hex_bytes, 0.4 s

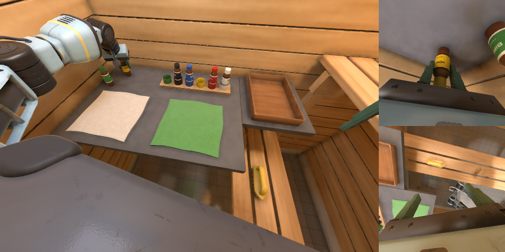R 329 199 86, 0 100 0, 26 0 -97, 110. L -350 366 662, -7 89 45, -99 0 -16, 36. Base. Head 20 54. Camera 1221, 0 81 58, 100 0 0

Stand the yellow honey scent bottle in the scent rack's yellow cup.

8008008008008008000007EA8057E0800800800C9C800800800800800
